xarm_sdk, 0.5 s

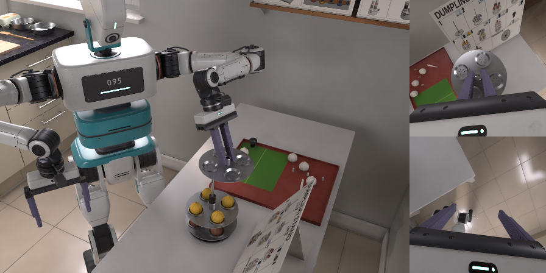R 409 -251 938, 0 0 -100, 1 -100 0, 128. L 496 247 1044, 40 11 -91, 25 -97 -1, 22. Base. Camera 1292 -235 1758, -74 37 -56, 44 90 2
right.set_servo_cartesian([408.8, -251.2, 938.1, 180.0, 0.1, 0.5])
right.set_gripper_position(850)
left.set_servo_cartesian([495.8, 246.9, 1043.8, -179.7, -24.7, 14.1])
left.set_gripper_position(145)
base.move(0.0, 0.0, 0.0)

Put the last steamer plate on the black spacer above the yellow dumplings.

right.set_servo_cartesian([408.9, -251.2, 938.4, 180.0, 0.1, 0.5])
left.set_servo_cartesian([510.3, 192.7, 1029.5, -180.2, -24.8, 13.9])
left.set_gripper_position(98)
base.move(-0.2, 0.0, 0.0)
